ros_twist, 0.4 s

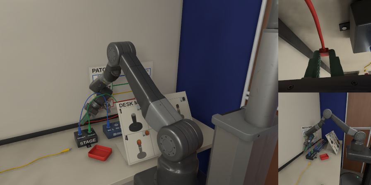R 699 203 69, 12 64 -76, -98 18 0, 16. Base. Camera -358 388 631, 83 -45 -34, -48 -88 1

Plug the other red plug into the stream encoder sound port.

twist: {linear: {x: -0.004, y: -0.073, z: 0.091}, angular: {x: -0.57, y: 0.06, z: 0.15}}
gripper: {position: 0.000}
cmd_vel: {linear: {x: 0.000, y: 0.000}, angular: {z: 0.000}}
